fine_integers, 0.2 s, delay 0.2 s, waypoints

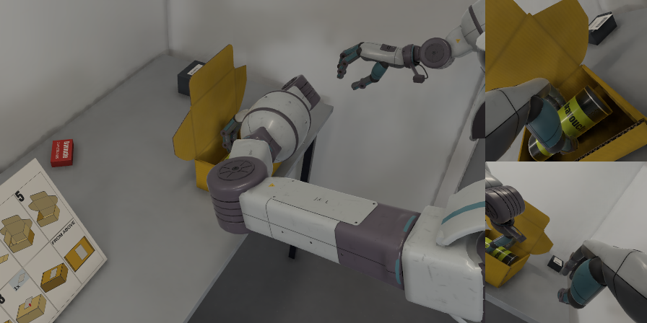R 514 -570 1025, 51 1 -86, 86 2 51, 31, tips 21 32 153, 30 84 155, 6 84 154. L 702 -288 873, 6 22 -97, -100 -1 -6, 65, tips 21 -12 153, 29 -98 155, 6 -98 155. Base. Camera 204 752 1810, 33 -69 -65, -88 -47 4
51423,-57014,102497,18952,19392,5314,3141,2112,3205,15308,2993,8350,15491,555,8422,15442,70240,-28793,87264,-21005,20581,1620,6499,2115,-1245,15339,2934,-9797,15470,581,-9771,15465,0,0,0

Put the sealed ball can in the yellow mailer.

51453,-57038,102509,18947,19391,5320,3053,2145,3287,15291,2991,8354,15489,551,8371,15451,70147,-28815,86863,-21001,20582,1587,5047,2241,-4547,14839,2899,-7755,15159,575,-8656,15254,-30,-24,-4
